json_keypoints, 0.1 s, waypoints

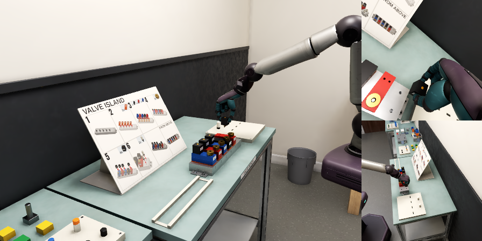R 530 265 116, 0 0 -100, 92 40 0, 14, tips 15 26 124, 15 66 125, 6 45 63, -10 42 56, -22 42 51. Base. Camera -296 1109 472, 77 -56 -29, -60 -80 -3
{"arm": {"points": [529.5, 265.3, 236.3, 514.0, 258.7, 116.3, 545.0, 272.1, 116.4], "thumb": [15.0, 26.5, 124.0], "index": [14.9, 65.9, 125.0], "middle": [6.3, 44.6, 63.0], "ring": [-10.3, 42.2, 56.2], "little": [-22.0, 42.3, 50.9]}, "base": [0.0, 0.0, 0.000]}

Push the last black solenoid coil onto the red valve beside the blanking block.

{"arm": {"points": [498.1, 327.4, 236.1, 489.1, 323.9, 116.0, 507.5, 331.8, 116.1], "thumb": [16.2, 42.5, 119.4], "index": [17.4, 49.7, 120.3], "middle": [6.3, 44.7, 62.9], "ring": [-10.5, 42.4, 56.1], "little": [-21.3, 41.3, 51.4]}, "base": [0.2, 0.0, 0.000]}
